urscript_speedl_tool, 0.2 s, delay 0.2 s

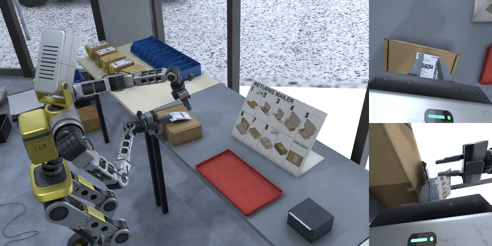R -149 1041 1574, 92 0 40, 0 -100 0, 0. L -57 1004 1613, 27 96 11, 39 0 -92, 34. Base. Camera 1948, -4 57 82, 100 7 0

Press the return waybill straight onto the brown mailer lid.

speedl(in_tool([-0.002, -0.019, -0.009, 0.31, 0.00, -0.02]), a=5) # right
rq_move(255) # right
speedl(in_tool([-0.017, 0.001, 0.060, 0.00, 0.00, 0.00]), a=5) # left
rq_move(175) # left
set_base([0.000, 0.000, 0.00])
